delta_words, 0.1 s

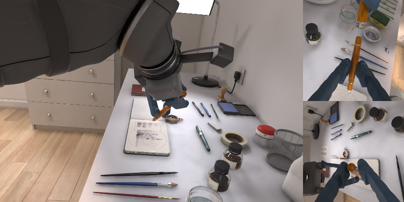R 73 168 432, 36 62 70, 14 70 -70, 17. L 44 248 517, 9 68 -73, -96 -14 -25, 12. Camera 400, 3 39 92, 100 -8 0

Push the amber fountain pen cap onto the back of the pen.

R down 1 close 10 L right 0 close 12
